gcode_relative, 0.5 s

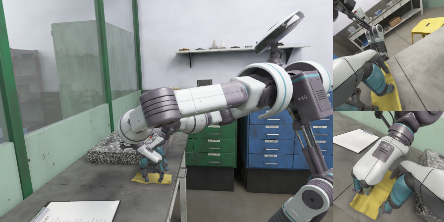R 441 511 876, -26 6 -96, 58 80 -11, 68, tips 21 -2 154, 21 118 155, 9 54 92. L 383 555 861, -4 2 -100, 72 69 -1, 25, tips 21 -27 153, 22 -91 155, 9 -53 91. Camera -532 1104 1401, 80 -56 -19, -58 -81 -4

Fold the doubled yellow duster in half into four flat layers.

T1 G91 G1 X12.3 Y12.0 Z0.4 A-0.2 B2.2 C8.9 S70.8
T2 G91 G1 X0.1 Y-0.1 Z0.0 A0.0 B0.0 C0.0 S31.7
T2 M100 (thumb) -0.4 -2.9 -0.3
T2 M100 (middle) -1.0 -0.6 1.5
